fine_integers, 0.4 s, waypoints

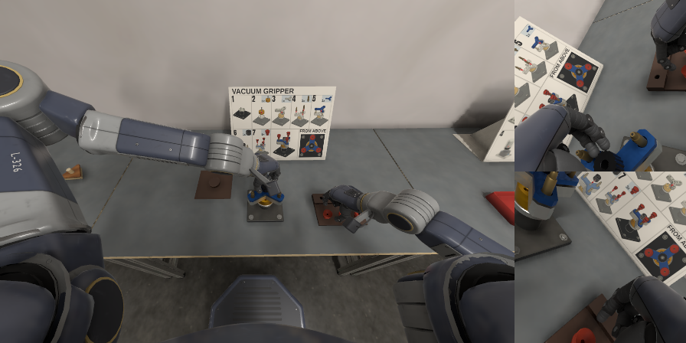R 354 -245 65, 0 0 -100, 92 39 0, 27, tips 15 18 124, 15 76 126, 6 44 74, -10 40 66, -22 39 59. L 402 -26 145, -1 1 -100, -73 68 1, 36, tips 15 -21 125, 24 -72 125, 7 -72 125, -10 -40 66, -21 -39 59. Base. Head 0 52. Camera 108 -1 589, 61 0 -79, 0 -100 0
35389,-24470,6486,17335,26196,-11,2719,1529,1771,12404,1517,7612,12560,599,4369,7433,-986,3987,6579,-2154,3940,5909,40157,-2591,14524,12489,-28788,-122,3561,1461,-2111,12450,2387,-7160,12499,653,-7183,12504,-985,-4043,6633,-2111,-3947,5935,0,0,0,3,9077

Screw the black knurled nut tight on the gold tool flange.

35370,-24530,6474,17336,26198,-9,2670,1536,1770,12405,1510,7587,12556,570,4398,7442,-990,4034,6556,-2134,3941,5879,40186,-2739,14536,21967,-22457,-47,3445,1481,-2193,12468,2385,-7105,12495,655,-7190,12501,-987,-4042,6644,-2078,-3954,5952,-3,38,-4,3,9076
